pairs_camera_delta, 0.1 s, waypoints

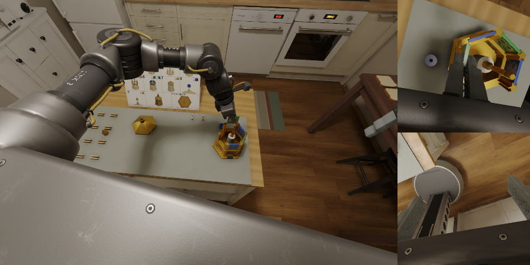R 456 10 362, 0 51 86, 97 22 -13, 110. L 148 -67 690, 41 47 78, 1 86 -51, 4. Base. Head 15 59. Camera 750, 0 -51 -86

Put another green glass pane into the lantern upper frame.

R: position x=+0 y=+0 z=+0 | L: position x=+0 y=+0 z=+1 grip=-4 | base forward=+0 left=+0 turn_left=+0.0 | head pan=-0.1 tilt=+0.0
